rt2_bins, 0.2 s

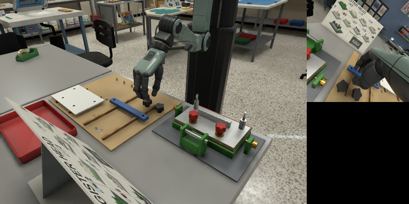R 548 -19 1010, 6 0 -100, 97 -23 6, 24, tips 20 37 148, 30 79 150, 8 80 150, -13 49 79. Base. Camera 1106 341 1399, -72 -45 -54, -51 86 -3

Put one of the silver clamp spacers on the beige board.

0 115 161 136 127 127 125 188 128 128 128 128 128 128 128 128 128 128 128 128 128 128 128
